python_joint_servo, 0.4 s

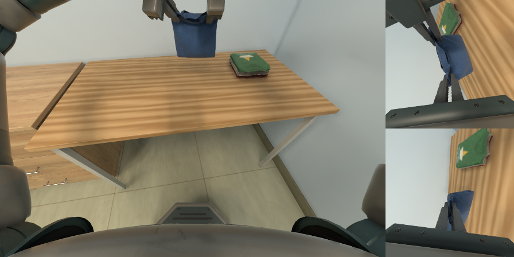R joints 130 19 -114 91 -105 62 -12, 792 -67 312, 80 0 -60, -60 0 -80, 10. L joints 111 31 -86 94 69 -63 -41, 792 66 314, 77 -31 -57, -52 21 -82, 9. Torso joints 522. Base. Head 0 52. Camera 132 1 440, 62 0 -79, 0 -100 0
right.servo_j([2.276, 0.330, -1.995, 1.591, -1.825, 1.088, -0.201])
right.gripper.move(0.010)
left.servo_j([1.937, 0.535, -1.499, 1.640, 1.206, -1.106, -0.708])
left.gripper.move(0.009)
torso.move(0.522)
base.move(0.000, 0.000, 0.000)
head.move(-0.001, 0.901)

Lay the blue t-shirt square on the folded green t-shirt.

right.servo_j([2.279, 0.330, -1.994, 1.594, -1.824, 1.090, -0.199])
right.gripper.move(0.005)
left.servo_j([1.939, 0.537, -1.499, 1.644, 1.206, -1.108, -0.708])
left.gripper.move(0.004)
base.move(0.079, -0.081, -0.074)
